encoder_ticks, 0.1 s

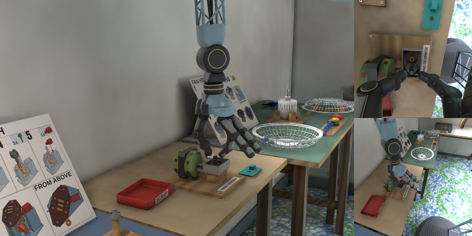R joints 22 69 -2 114 -70 -1 -134, 509 -205 112, -4 0 -100, -100 -1 4, 23, tips 0 -25 175, 30 122 160, 0 21 177, -30 124 158. Torso joints 870. Camera -22 808 480, 54 -81 -23, -84 -55 -2
2301,2829,2024,3344,1253,2032,525,23,0,-25,175,30,122,160,0,21,177,-30,124,158,870

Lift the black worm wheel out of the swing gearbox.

2282,2843,2007,3337,1261,2014,529,18,0,-22,174,30,124,158,0,17,176,-30,123,158,870
